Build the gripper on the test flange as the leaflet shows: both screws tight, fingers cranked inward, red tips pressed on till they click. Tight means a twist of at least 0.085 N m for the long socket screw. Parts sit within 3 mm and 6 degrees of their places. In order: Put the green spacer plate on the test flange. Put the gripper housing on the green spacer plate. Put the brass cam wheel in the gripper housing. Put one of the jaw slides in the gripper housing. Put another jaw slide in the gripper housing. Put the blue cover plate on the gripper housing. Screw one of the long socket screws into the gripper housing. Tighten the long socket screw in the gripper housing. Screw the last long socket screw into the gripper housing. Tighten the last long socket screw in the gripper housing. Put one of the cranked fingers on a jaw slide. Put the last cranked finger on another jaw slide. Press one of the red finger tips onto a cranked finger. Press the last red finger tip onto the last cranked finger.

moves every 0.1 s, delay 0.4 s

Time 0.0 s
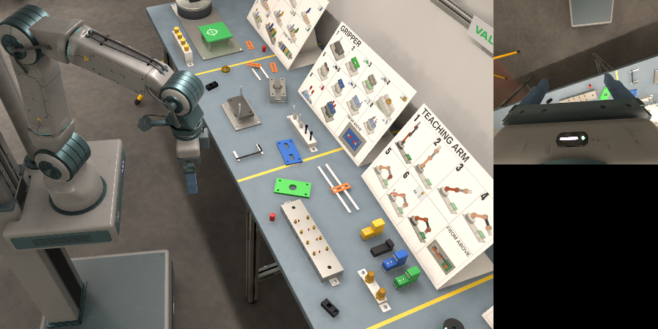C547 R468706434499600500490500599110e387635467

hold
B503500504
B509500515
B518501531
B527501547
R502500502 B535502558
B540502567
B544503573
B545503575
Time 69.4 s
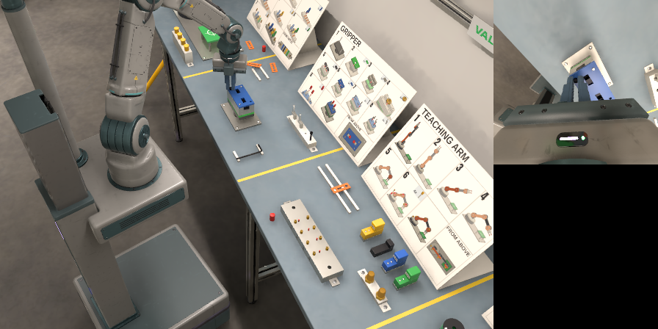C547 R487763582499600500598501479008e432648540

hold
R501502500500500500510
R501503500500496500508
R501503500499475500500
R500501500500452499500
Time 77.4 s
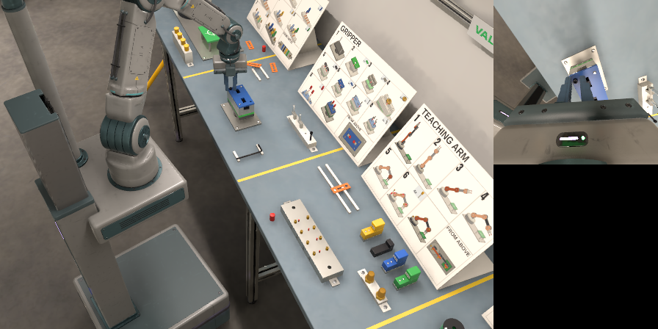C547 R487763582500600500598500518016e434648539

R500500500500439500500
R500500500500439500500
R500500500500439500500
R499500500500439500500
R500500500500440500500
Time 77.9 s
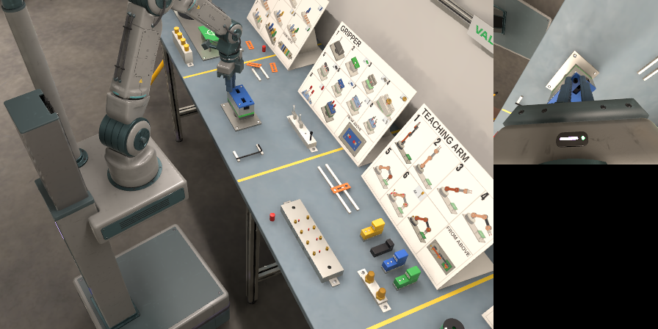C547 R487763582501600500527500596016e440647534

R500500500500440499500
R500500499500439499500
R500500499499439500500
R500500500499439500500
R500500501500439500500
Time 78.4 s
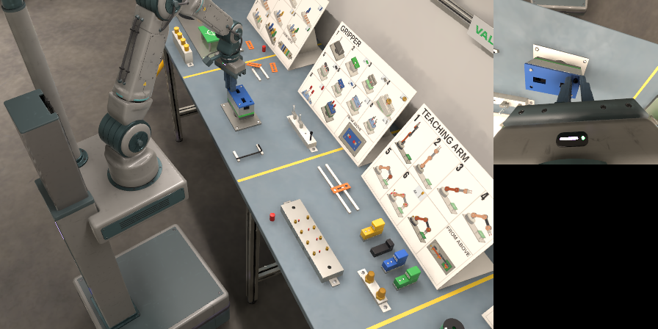C547 R487763582500600500426500567016e446647529

R500500500500439500500
R500500499500439500500
R500500500500439500500
R500500500500439500500
R500500500500439500500
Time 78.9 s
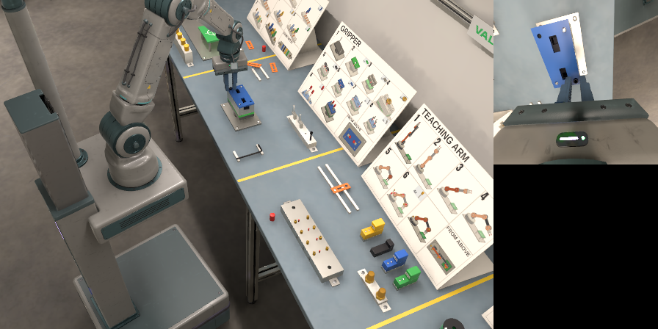C547 R487763582500600500407500462016e452648524

R500500500501439500500
R500500500501439500500
R500500499500439500500
R499500500500439499500
R500500500500453500484
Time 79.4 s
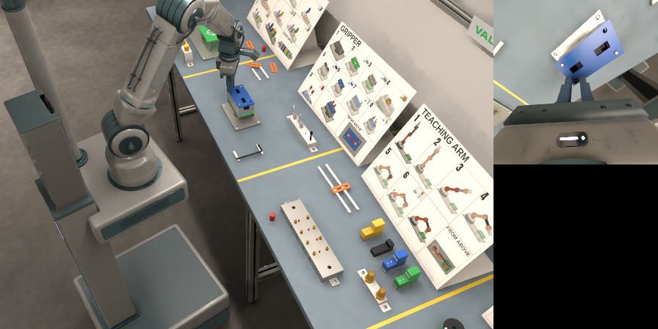C547 R487763582500600500493500400016e459649519

R500500500500476500500
hold
hold
hold
hold
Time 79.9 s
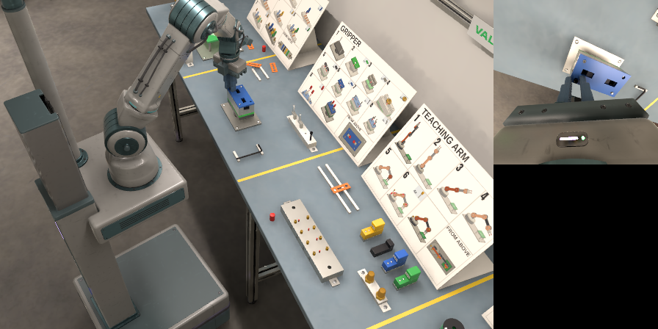C547 R487763582500600500579500438016e468653513

R500500500500514500500
R500500500500537500500
R500500500500554500500
R500500500500560500500
R500500500500561500500
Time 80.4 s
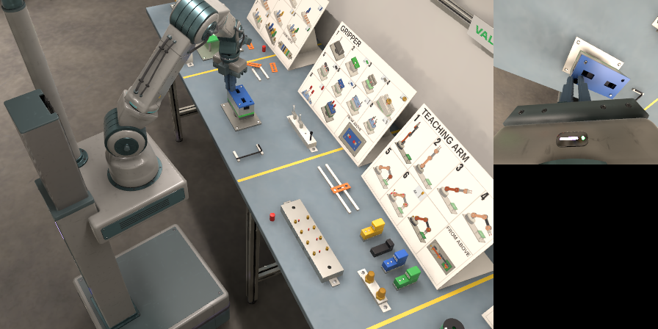C547 R487763582500600500579500438008e468653513

R500500500500561500500
R500500500500561500500
R500500500500561500500
R500500500500561500500
R500500500500561501500
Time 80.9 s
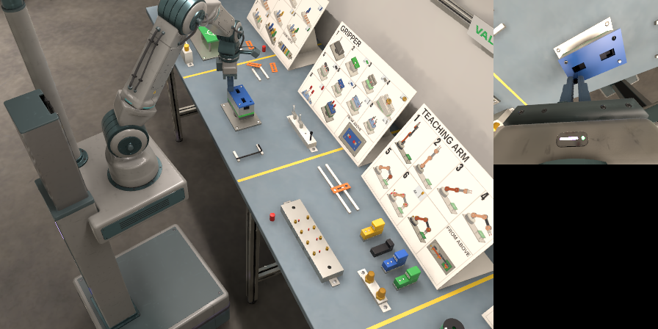C547 R487763582500600500491500400008e461650518

R500500500500561501500
R500500500500561500500
R500500500500561500500
R500500500500561500500
R500500500500561500500
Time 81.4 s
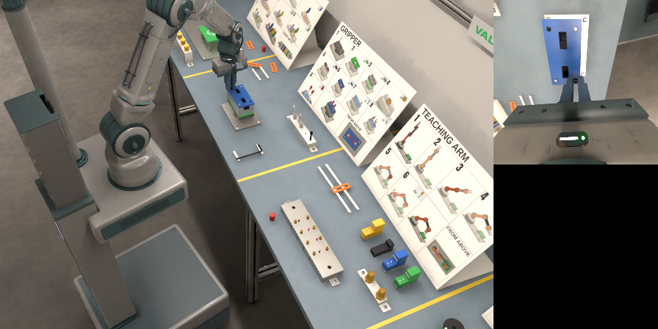C547 R487763582500600500407500464008e453648523

R500500500500561501500
R500500500500561501500
R501500500500561500500
R501500500500561500500
R501500500500561500500
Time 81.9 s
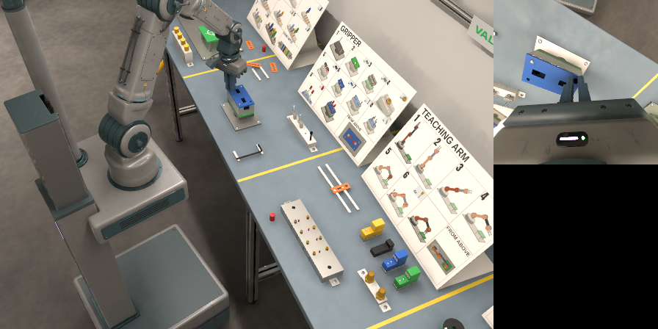C547 R487764582500600500427500568008e447647528

R501500500500561500500
R501500500500561500500
R501500500500561500500
R501500500500561500500
R501500500500561500500
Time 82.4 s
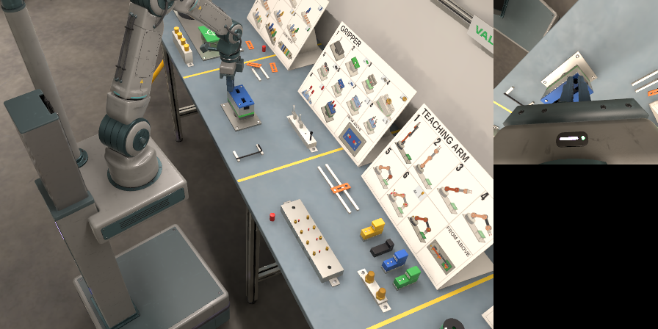C547 R487764582500600500529501596008e441647533

R501500500500561500500
R501500500500561500500
R501500500500561500500
R501500500500547500500
R501500500500524500500
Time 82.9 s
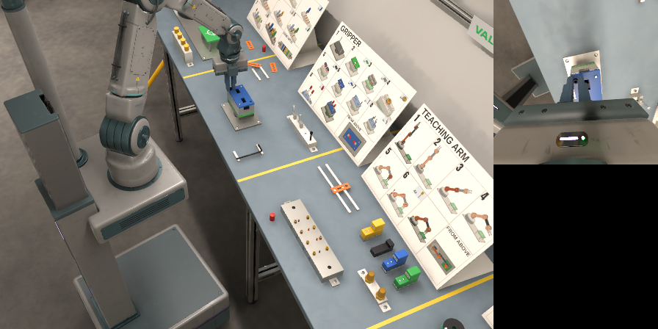C547 R487764582499600500599501516008e435648538

hold
hold
R501500500500499499510
R501499500500499499507
R500499500500495500500
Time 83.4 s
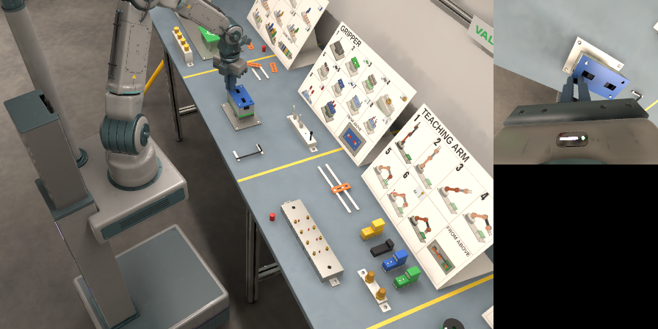C547 R487764582499600500582501442008e430650543

R499499500500475500500
R500500500500453500500
R500500499500441500500
R500500499500439499500
R500500500500439499500
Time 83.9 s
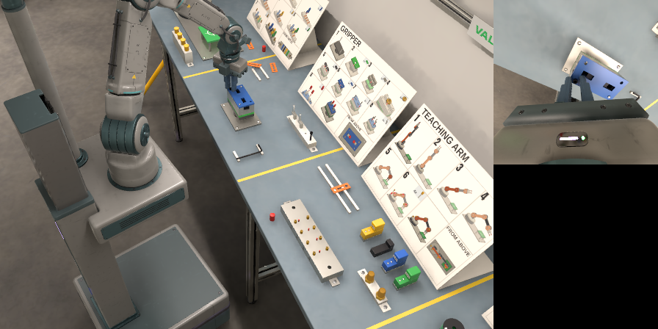C547 R487763582500600500585500448015e430650543

R500500500500439500500
R500500500500439500500
R500499500500439500500
R500499500500439499500
R500500500500439499500
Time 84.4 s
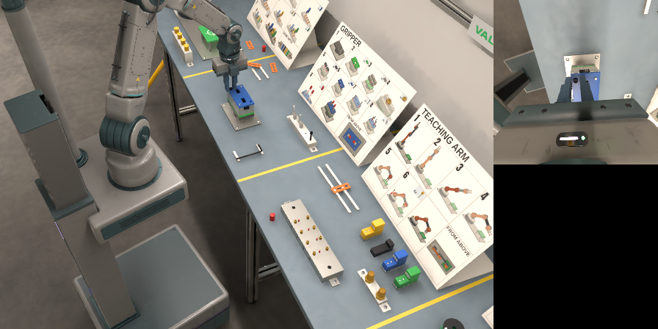C547 R487763582500600500587500549015e436648537

R500500499500439500500
R500500500499439500500
R500500500500439500500
R499500500500439500500
R500500499500439499500
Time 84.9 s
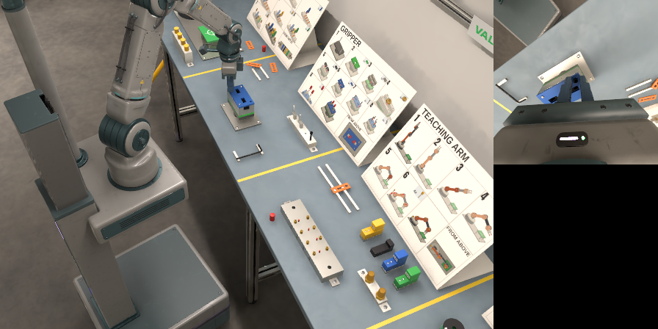C547 R487763582501600500494500600015e442647532

R500500500500439499500
R500500500500439500500
R500500500499439500500
R500500500500439500500
R500500500500439500500
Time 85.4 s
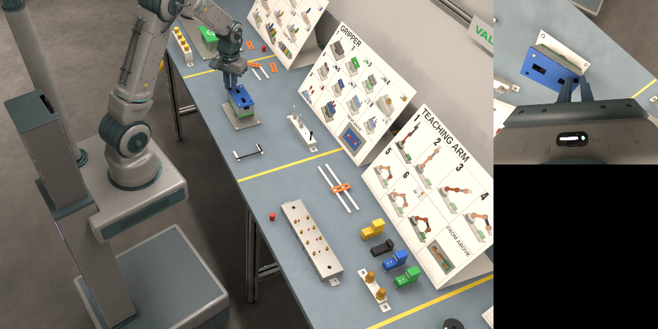C547 R487763582500600500408500538015e448647527

R500500499500439499500
R500500500500439499500
R500500500500439500500
R500500500500440500500
R500500500500440500500
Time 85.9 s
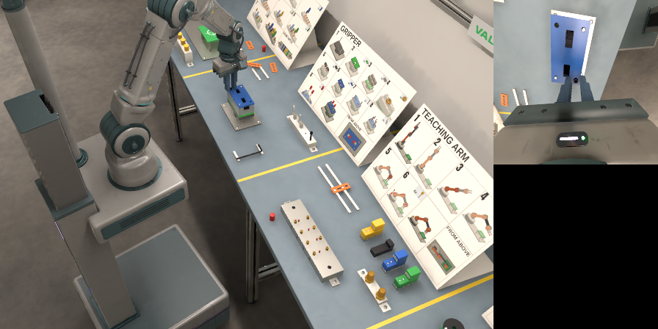C547 R487763582500600500425500434015e454648522

R499501500500439500500
R500501500500439500500
R500500499500443500485
R500499500500464500500
R500500500500486500500
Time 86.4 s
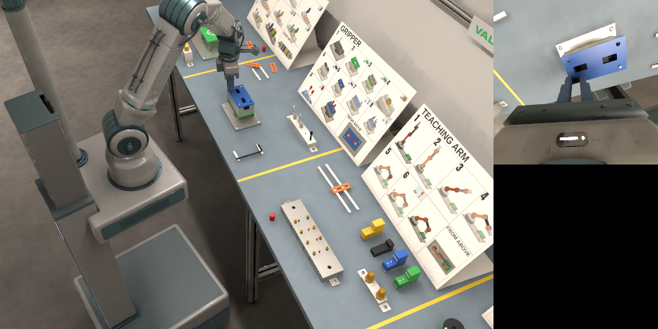C547 R487763582500600500526500403015e462650517

hold
R500500500500504500500
R500500500500525500500
R500500500500548500500
R500500500500559500500
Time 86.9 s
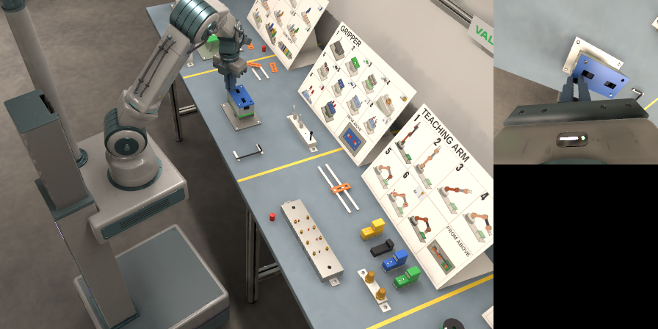C547 R487763582500600500580500440009e468653513

R500500500500560500500
R500500500500560500500
R500500500500560500500
R500500500500560500500
R500500500500560500500
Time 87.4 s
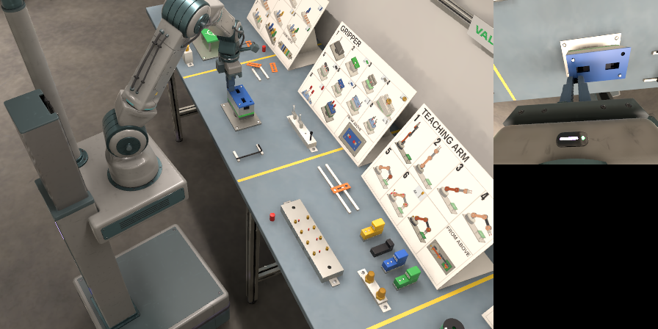C547 R487763582500600500525500403009e463651516

R500500500500560500500
R500500500500560500500
R500500500500561500500
R500500500500561501500
R500500500500560501500
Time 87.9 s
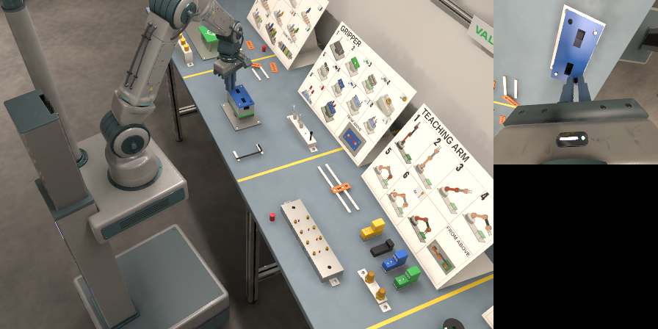C547 R487763582500600500425500434009e455648522

R500500500500560500500
R500500500500560500500
R500500500500560500500
R500500500500560500500
R500500500500560500500
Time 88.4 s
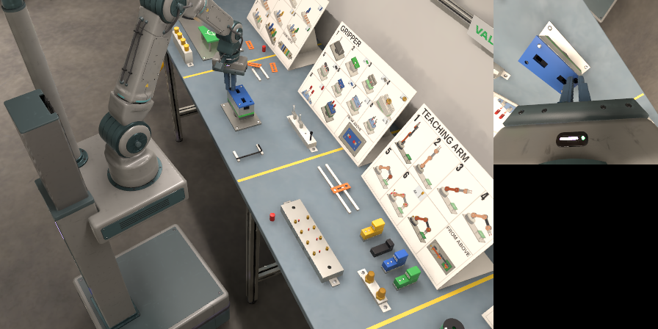C547 R487763582500600500407500538009e449647527

R500500500501561501500
R500500500501561501500
R500500500500560500500
R500500500500560500500
R500500500500560500500
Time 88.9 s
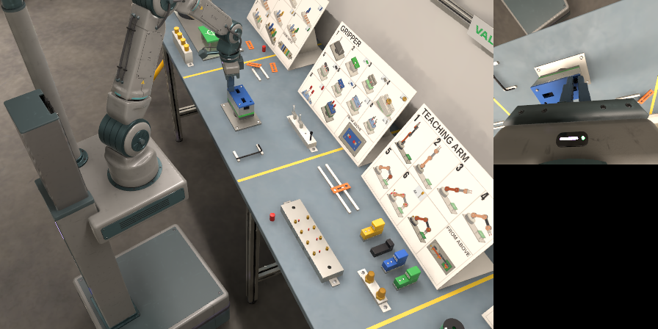C547 R487764582500600499492501600009e443647531

R501500500500560500500
R501500500500560500500
R501500500500560500500
R501500500500561500500
R501500500500557500500
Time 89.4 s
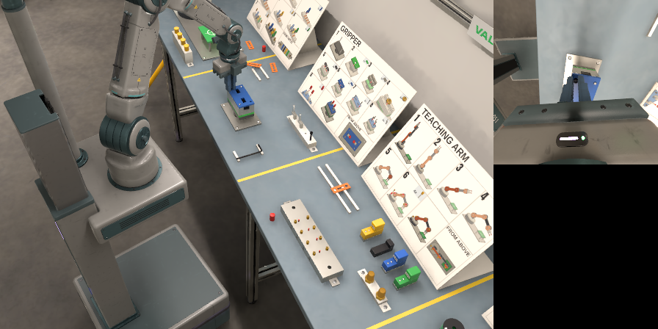C547 R487764582500600500585500552009e437648536

R501500500500536500500
hold
hold
hold
R501500500500500500510
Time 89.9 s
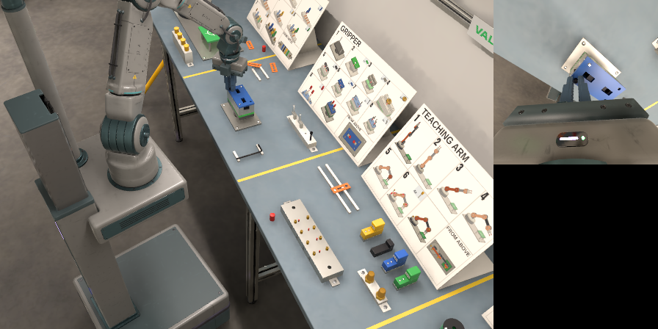C547 R487764582500600500588500452009e431649542

R501499500500500500507
hold
hold
R500500500500486500500
R500500500500462500500
R500500500501445500500
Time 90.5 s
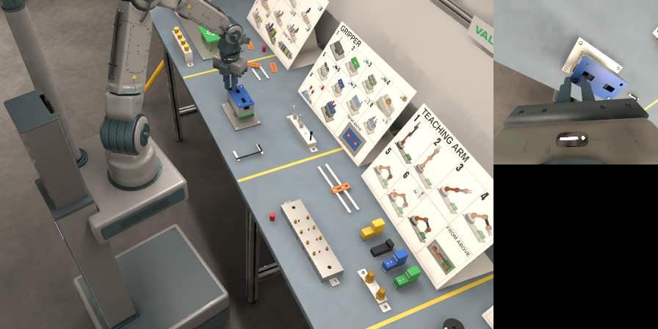C547 R487763582500600500585500448016e430650543

R500500499501440499500
R500499500500439499500
R499499500500439500500
R500500500500439500500
R500500500500438500500
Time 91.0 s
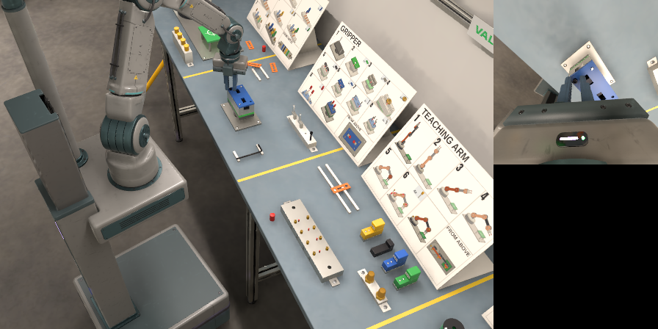C547 R487763582500600500600500492016e433649540

R500500500500438499500
R500500500500439499500
R500500499500439500500
R500500500499439500500
R500500500500439500500
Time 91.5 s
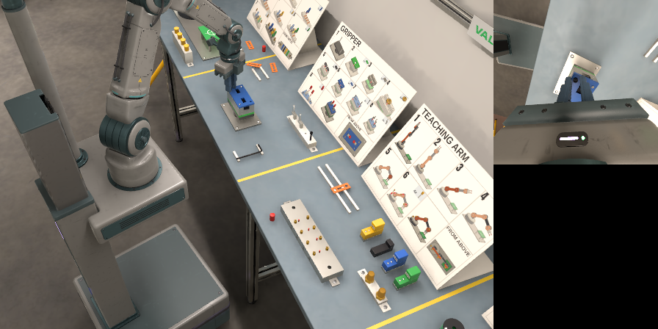C547 R487763582500600500551500586016e439647534

R499500500500439500500
R500500500500452500484
R500500500500476500500
R500500500500493500500
hold
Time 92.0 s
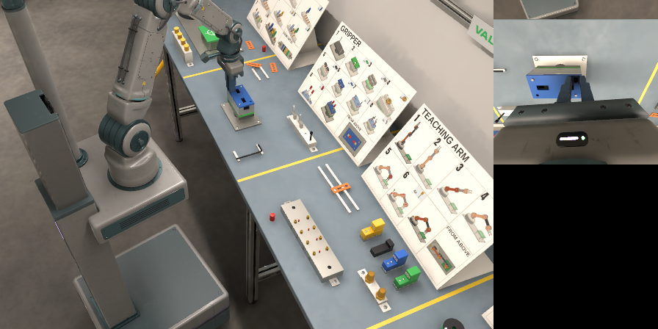C547 R487763582500600500444500583016e445647529

R500500500500514500500
R500500499500537500500
R500500500500553500500
R500500500500559500500
R500500500500560501500
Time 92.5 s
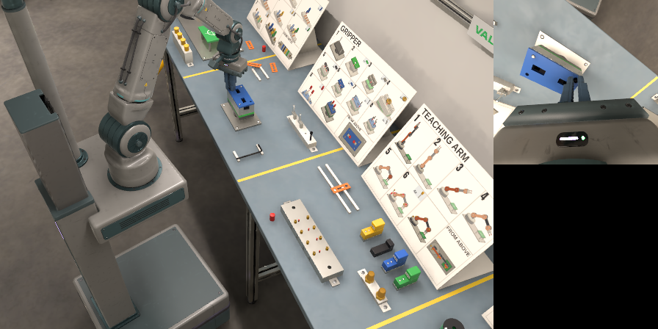C547 R487763582500600500414500551008e448647528

R500500500500560501500
R500500500500560500500
R500500500500487500500
hold
hold
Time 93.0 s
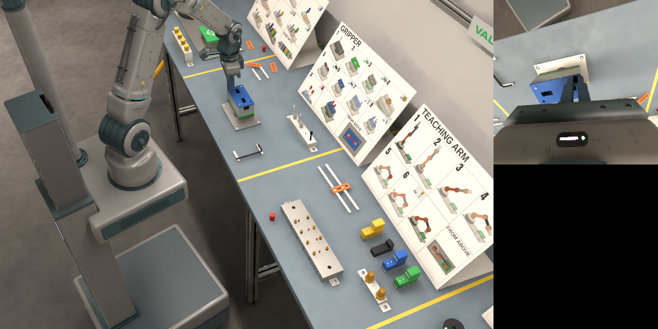C547 R487763582500600500486500599008e443647531

R501500500500497500500
hold
R501500500500506500500
R501500500500527500500
R500500500500549500500
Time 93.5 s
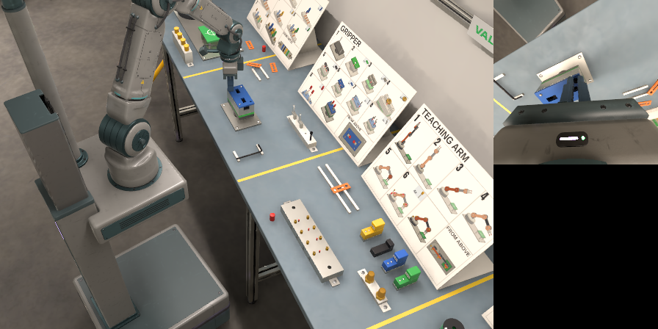C547 R487763582499600500496500600008e442647532

R500500500500560500500
R500500500500561500500
R500500500500561500500
R500500501500556500500
R500500501500534500500
